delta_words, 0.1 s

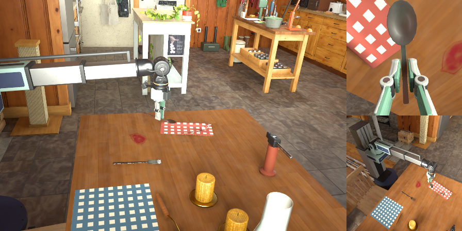R -30 585 1228, 0 100 0, -58 0 -81, 11. Base. Camera 1418, 2 43 90, 100 -5 0

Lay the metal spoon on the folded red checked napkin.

R right 36 away 21 ccw 11 close 11 B500500500
